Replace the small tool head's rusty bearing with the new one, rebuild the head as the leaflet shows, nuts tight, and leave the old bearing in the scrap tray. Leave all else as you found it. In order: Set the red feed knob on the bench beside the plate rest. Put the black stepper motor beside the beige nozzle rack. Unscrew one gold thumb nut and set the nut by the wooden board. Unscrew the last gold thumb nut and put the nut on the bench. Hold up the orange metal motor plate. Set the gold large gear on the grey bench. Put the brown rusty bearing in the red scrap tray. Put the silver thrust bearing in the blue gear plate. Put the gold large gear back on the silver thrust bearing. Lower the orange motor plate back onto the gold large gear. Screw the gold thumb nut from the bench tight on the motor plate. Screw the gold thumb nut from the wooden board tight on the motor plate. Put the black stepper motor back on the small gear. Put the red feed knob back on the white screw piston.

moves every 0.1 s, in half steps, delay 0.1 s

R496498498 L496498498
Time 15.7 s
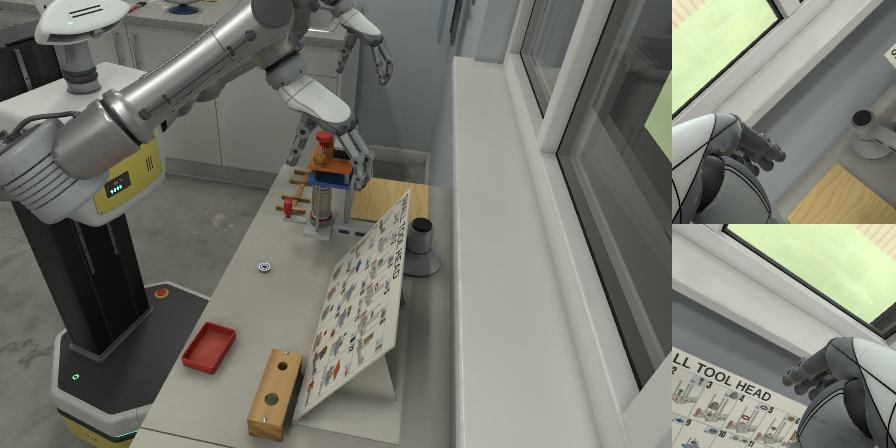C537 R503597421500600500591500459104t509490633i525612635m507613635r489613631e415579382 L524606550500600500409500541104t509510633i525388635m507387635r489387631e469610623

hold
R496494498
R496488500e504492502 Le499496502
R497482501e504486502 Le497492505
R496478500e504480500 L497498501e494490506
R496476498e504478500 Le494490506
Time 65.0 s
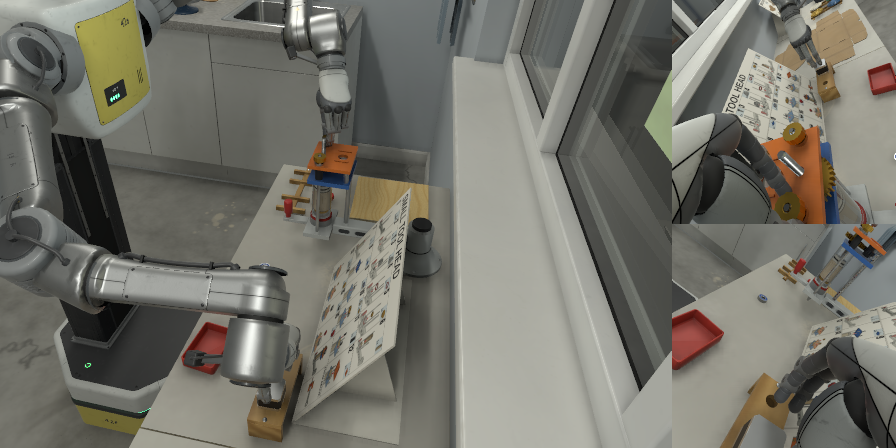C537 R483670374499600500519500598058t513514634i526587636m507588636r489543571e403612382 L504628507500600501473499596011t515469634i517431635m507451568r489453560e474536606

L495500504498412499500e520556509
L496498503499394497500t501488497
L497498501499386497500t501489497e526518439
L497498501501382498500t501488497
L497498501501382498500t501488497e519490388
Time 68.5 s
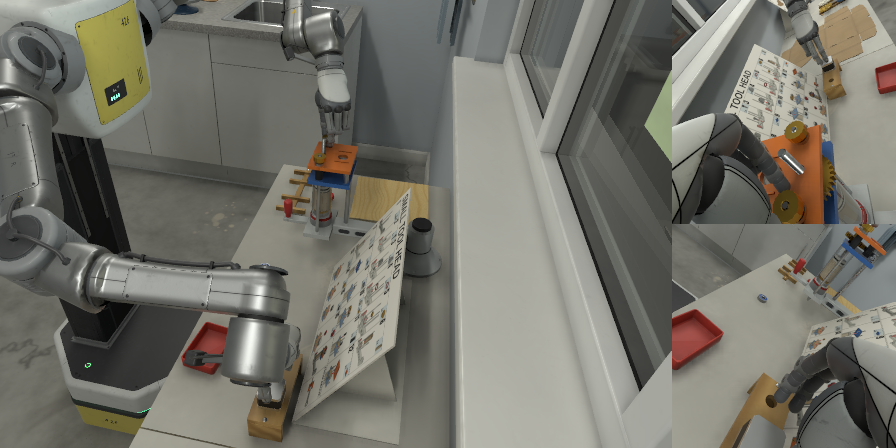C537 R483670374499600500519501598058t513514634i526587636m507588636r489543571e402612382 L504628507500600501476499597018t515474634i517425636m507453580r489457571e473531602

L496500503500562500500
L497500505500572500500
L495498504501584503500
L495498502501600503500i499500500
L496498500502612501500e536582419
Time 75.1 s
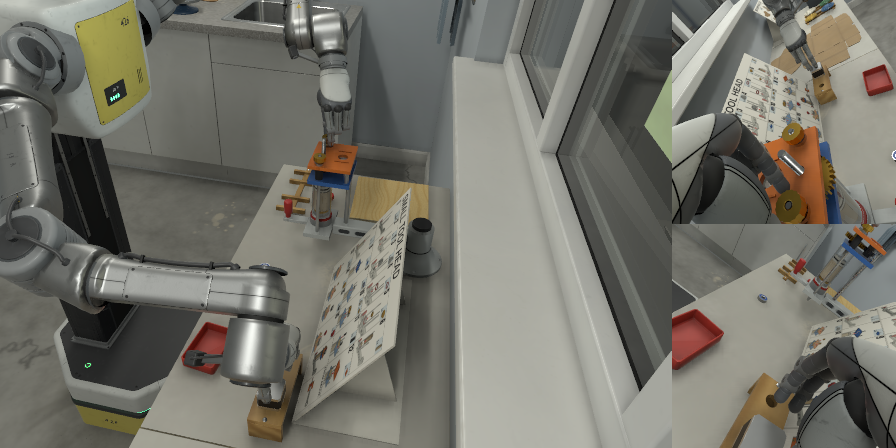C537 R482670374499600500519500598058t513514634i526587636m507588636r489543571e402612382 L505628507501600500485500599018t515474634i516425636m507453580r489456571e473531601

L496498507502572501500
L496498503501586503500
L496498500501604503500
L496500500501614503500e536582415
L496500503502616501500
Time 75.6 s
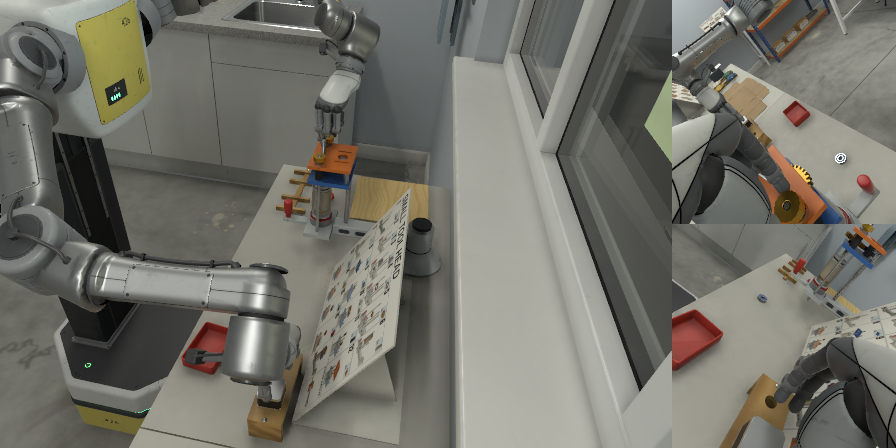C537 R483670374499600499519501598058t513514634i526587636m507588636r489543571e402612382 L504628507501600500553500585018t515474634i516425636m507453580r489456571e482558603

L498498504502606501500e520536390
L497500505504592502500
L498498504504560500500
hold
L497498505503506499500
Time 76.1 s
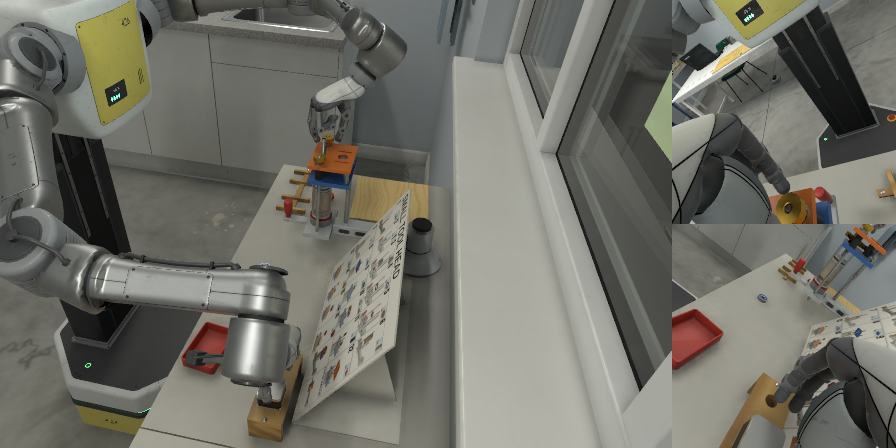C537 R483670374499600500519501598058t513514634i526587636m507588636r489543571e402612382 L504628507500600499599501517018t515474634i516425636m507453580r489456571e486567582

Lt500499500i500502500
Lt501496500i500505500
Lt501495500i500506500
Lt501495500i500506500
Lt500501500i500507500
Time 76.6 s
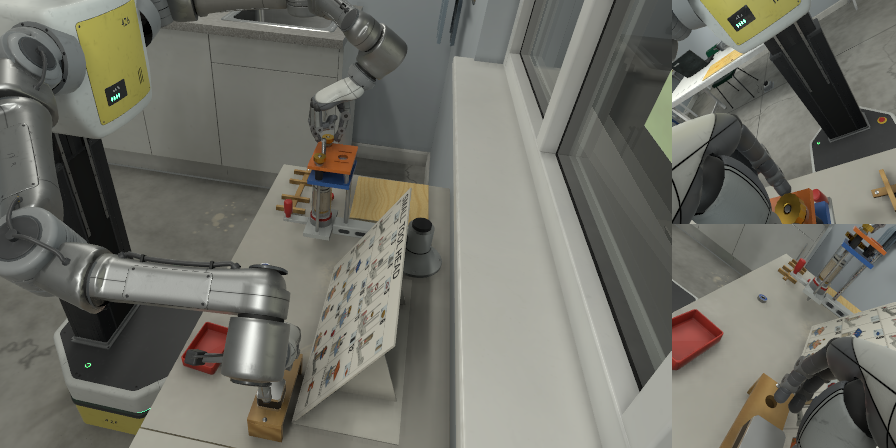C537 R483670374499600500519501598058t513514634i526587636m507588636r489543571e402612382 L504628507500600500599500515014t515471634i516429636m507453580r489456571e486567581

L498500504t500498499i500504499
Lt501492498i501508497m500500499r500500499
Lt501486497i502512496m500500496r500500497
Lt501484496i502514495
Lt501485496i502515495m500500496r500500497
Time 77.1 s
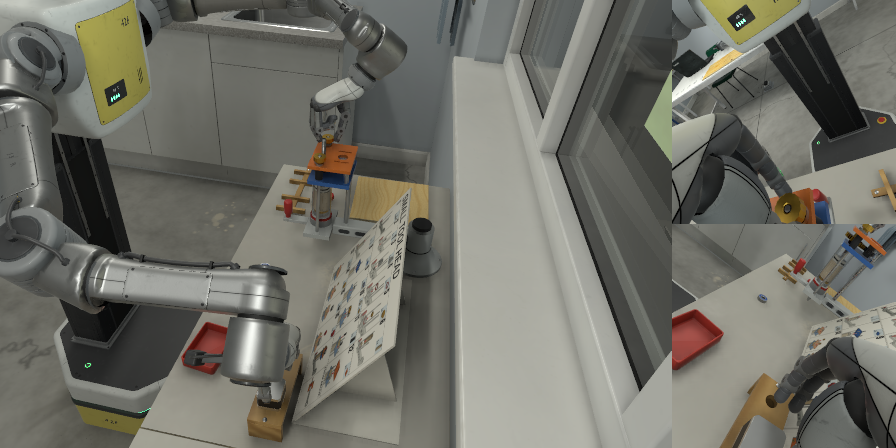C537 R483670374499600500519501598058t513514634i526587636m507588636r489543571e402612382 L504628507500600500599500515011t515470634i516432635m507453579r489456570e486567581

L498498504t501486496m500500497r500500497
Lt501486496m500500497r500500497
Lt501486496m500500497r500500497
Lt501486496m500500497r500499497
L498498504500484500500t501486497m500500497r500499497e499496506
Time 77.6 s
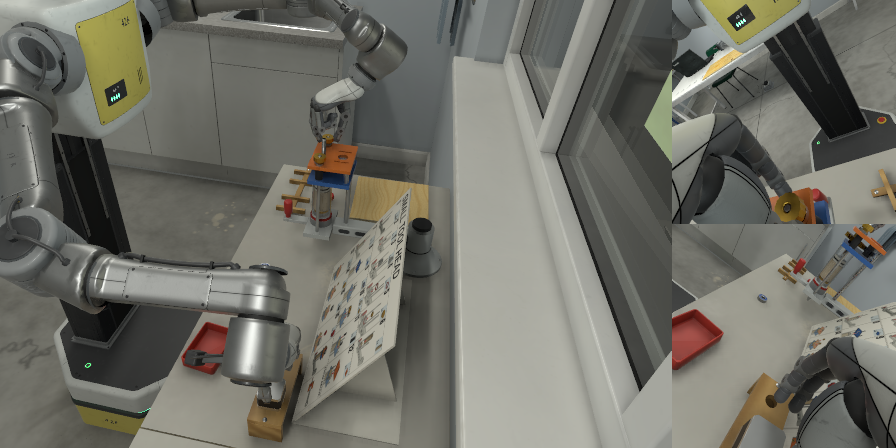C537 R483670374499600500519501598058t513514634i526587636m507588636r489543571e402612382 L504628507500600500599500515011t515469634i516432635m507453573r490456565e486567581

L498498504500460500500t501486497m500500497
L498498504500428500500t501486497m500500497r500499498e495488561
L498498504498402499500t501486496m500499498
L499498506498388499500t501486496m500499498r499499499e480464598
L499498506498382499500t501486496m500499499r499499499
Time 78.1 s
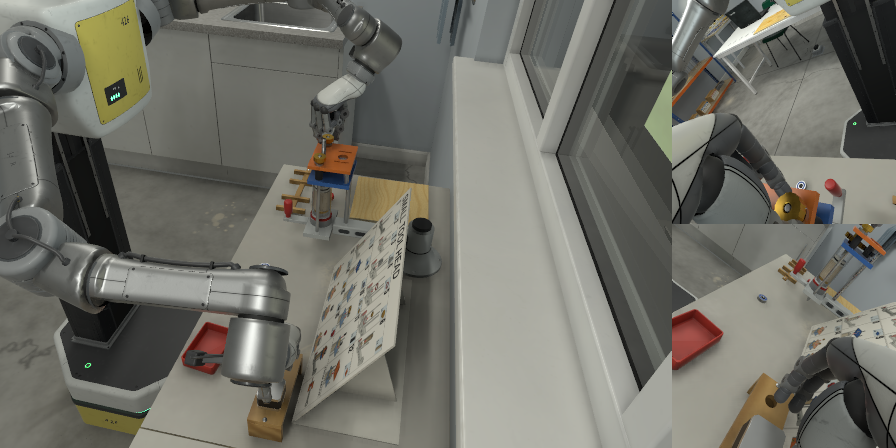C537 R483670374499600500519500598058t513514634i526587636m507588636r489543571e402611382 L504628507500600501582499557011t515469634i516432635m507453569r489455561e485563593

L498498504498390499500t500487496e468428565
L496498503496404498500t500488497
L498498504496414498500t500487497
L498498504496428498500t500487497e468402483
L497498505496442498500t500487496
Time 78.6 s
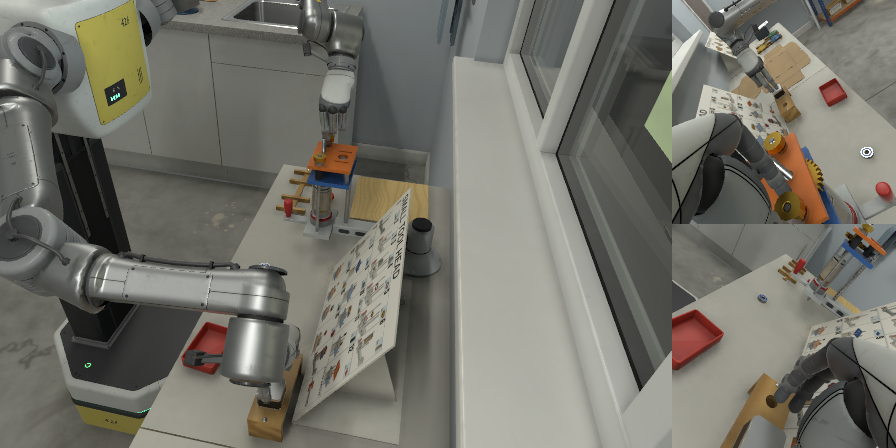C537 R482670374499600500519500598058t513514634i526587636m507588636r489543571e402612382 L505628507500600502504498600011t515469634i516431635m507452568r488454560e477544607

L495498504498450499500t500487496e486462488
L494500503498454499500t500487496
L494500506498448499500t500487496
L494500506498424499500t500487497
L496498503498400499500t500488497e524550490
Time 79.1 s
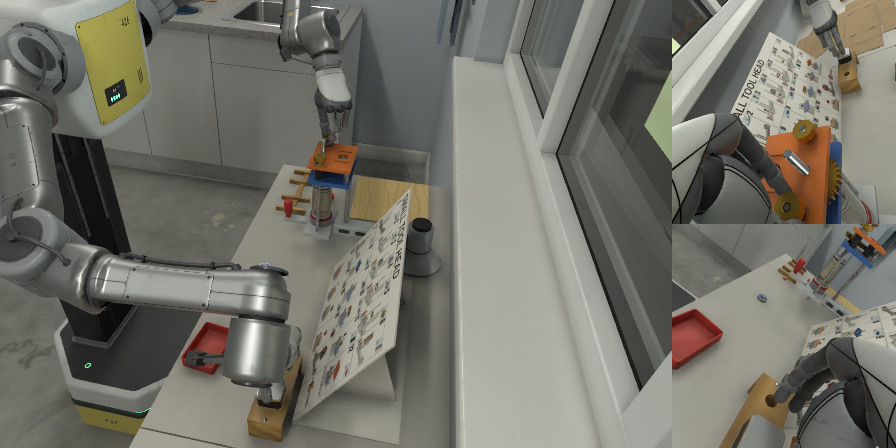C537 R483670374499600500519501598058t513514634i526587636m507588636r489543571e402612382 L504628507500600501458499591011t516468634i516430635m507452568r488454560e474538608

L496498500498388499500t500489497
L496498500498384499500t500488497e524504417
L495498502501384498500t500488497
L496498503503384499500t500488497e515486383
L496498503503382499500t500488497
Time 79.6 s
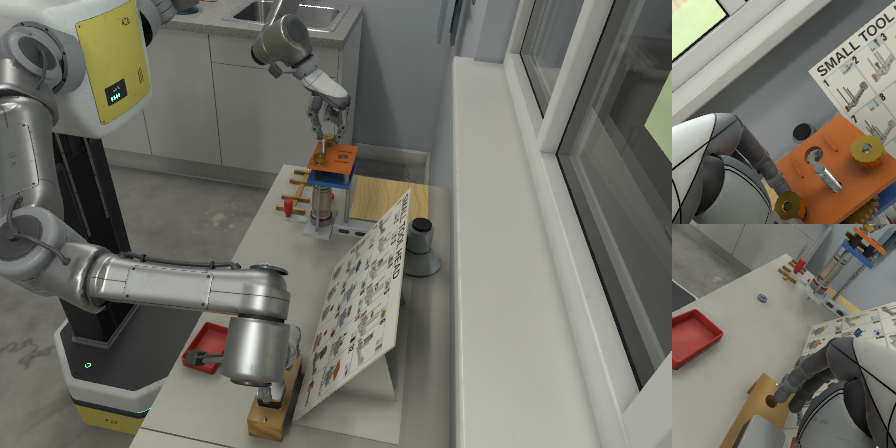C537 R483670374499600500519501598058t513514634i526587636m507588636r489543571e402612382 L504628507499600499401499517011t516468634i516430635m507452568r488454560e480543596

L496498503503384499500t500487496i503516495e504494382
L495498502503398499500t500487496
L495496502504418500500t500490497i502512497
L495498502504450500500t500496499i500504499
L496498503503478499500t500499500i499499500
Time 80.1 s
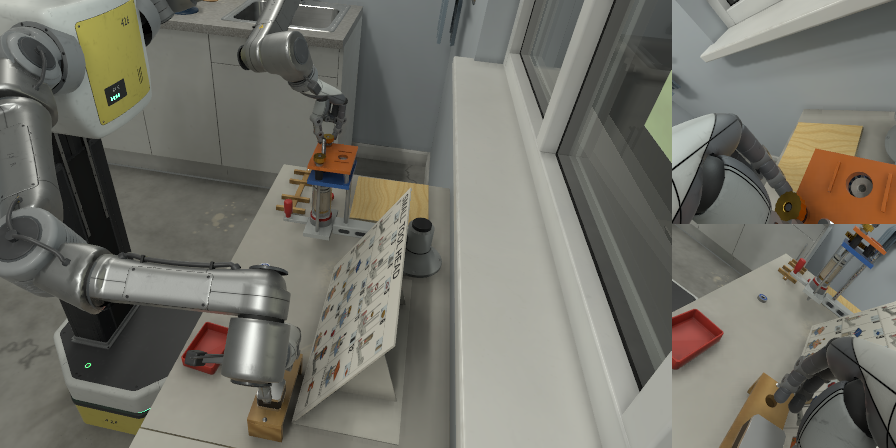C537 R483670374499600500519501598058t513514634i526587636m507588636r489543571e402612382 L504628507499600499428499431011t515469634i517432635m507452568r488454560e480542572

L496498503501496498500t500501500i499499500
L495498504500506500500i500499500
L496498503500526500500t500501500i500499500
L499498502500548500500t500503500i500497500
L499498502500578500500i500496500e501498557
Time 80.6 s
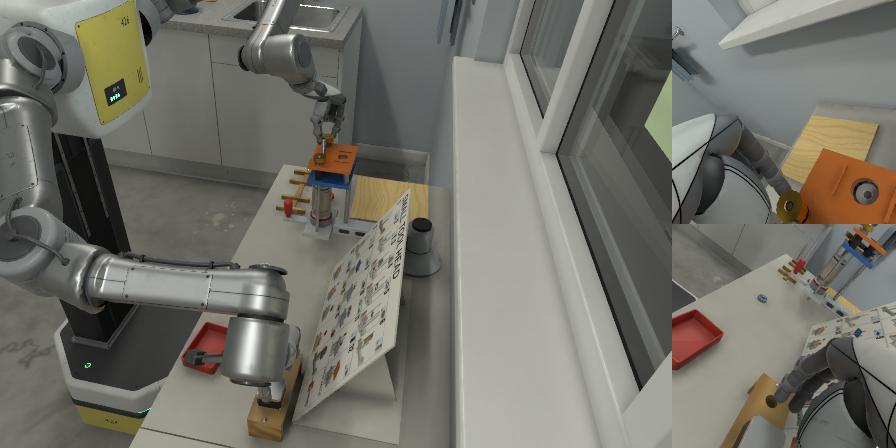C537 R483670374499600500519501598058t513514634i526587636m507588636r489543571e402612382 L504628507500600500429500430014t515471634i516429636m507452568r488454560e480543571

L498500504500602500500m500500501r500501501
L497498505498614499500m500501505r500502505e498508606
L497498505497618501500m500501506r500501506
L495498504497618501500m500500506r501501506e487518613
L498500504497618501500m500500507r501501506
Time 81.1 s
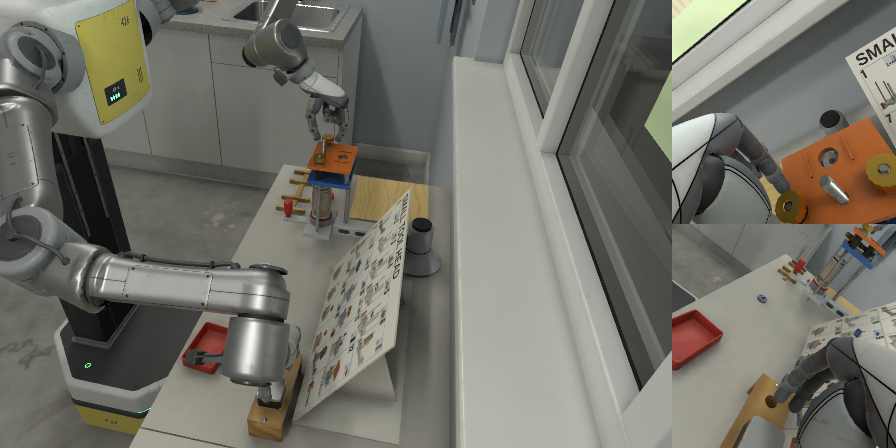C537 R483670374499600500519500598058t513514634i526587636m507588636r489543571e402612382 L504628507500600501400500509018t515473634i516425636m507453572r489455564e480543593

L498498504497616501500e478502579
L498498504496612503500m500501504r500501503
L499496502496586503500
L502494501495556502500e485452485
L499496502497540501500
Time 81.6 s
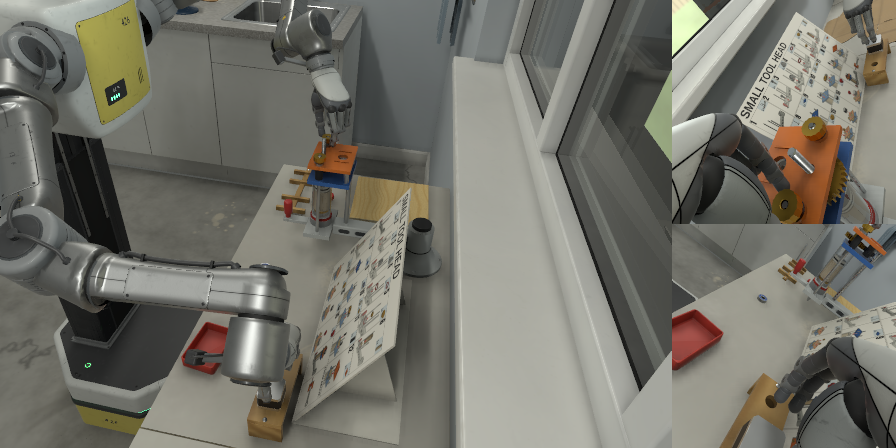C537 R483670374499600500519501598058t513514634i526587636m507588636r489543571e402612382 L504628507500600502451498587018t515473634i516424636m507453579r489457571e475540608

L498498504497536501500
L502498505500536500500e488450450
L501498503501536498500
L498498499501546498500
L496500503502562501500
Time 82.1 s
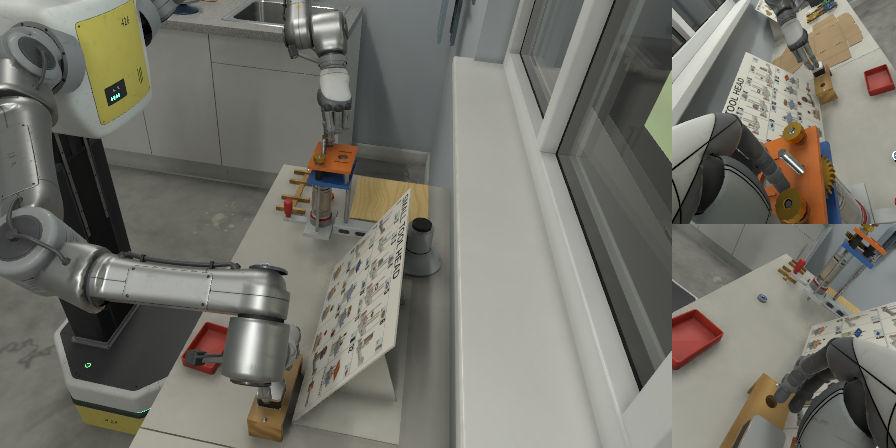C537 R483670374499600500519500598058t513514634i526587636m507588636r489543571e402612382 L505628507501600500484500599018t515473634i516424636m507454580r489457571e472529601

L496500507501572503500
L495498504501586503500
L496498500501604503500
L496498500501614503500e537584418
L497500501501618503500
